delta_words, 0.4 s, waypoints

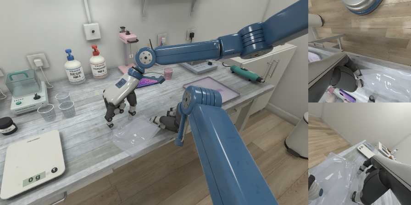R -139 480 506, -9 99 -6, -78 -10 -62, 37, tips 22 22 177, 30 111 178, 8 48 105, -13 42 100, -25 47 135. L 10 469 482, -75 43 50, -60 -76 -26, 0, tips 19 -54 178, 24 -72 178, 9 -63 92, -14 -60 82, -31 -59 74. Camera 507, 0 61 80, 100 0 0

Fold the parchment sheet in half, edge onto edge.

R right 1 down 6 tipleft 1 open 1t498500498i500500500m500502497r499504494l502497494 L left 18 down 10 away 3 tipnear 1 ccw 2 tipright 2t504490497i501507498m500501501r499500500l500500500
